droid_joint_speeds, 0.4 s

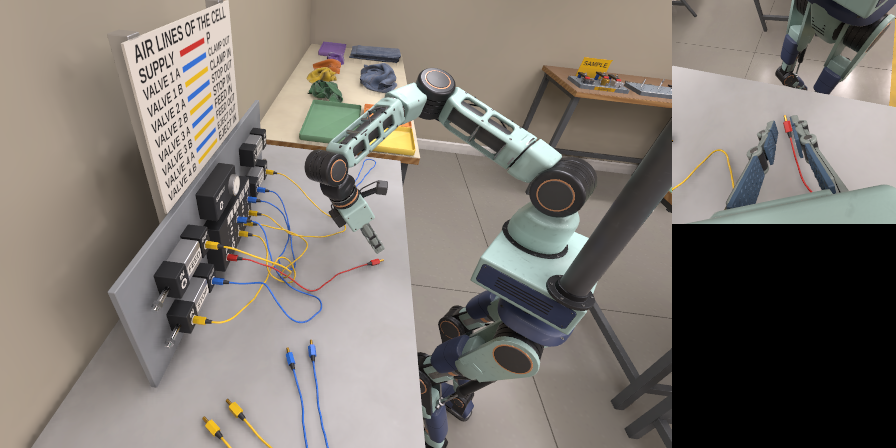R joints 3 72 76 98 -59 103 -153, 339 221 86, -24 -47 -85, -89 45 0, 25. Torso joints 389. Base. Camera 3 850 692, 46 -63 -62, -76 -64 8

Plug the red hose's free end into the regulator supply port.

[-0.01, 0.05, -0.07, 0.03, -0.08, -0.07, -0.02, 0.82, 0.000, 0.000, 0.000, 0.000]
